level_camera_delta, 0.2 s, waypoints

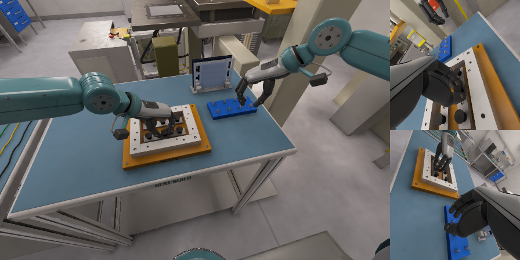R 170 323 386, -3 100 1, -94 -3 35, 23, tips 15 28 124, 24 67 125, 7 66 125. L -98 398 327, 3 100 3, -83 4 -56, 16, tips 15 -29 124, 24 -60 126, 6 -62 126. Base. Head -14 50. Camera 444, 0 77 64, 100 0 0

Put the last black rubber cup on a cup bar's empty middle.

R448527535500483500495t500502499i500498499m500498500 L499499500500500500504t500502500i500497500m500497500 B500500500
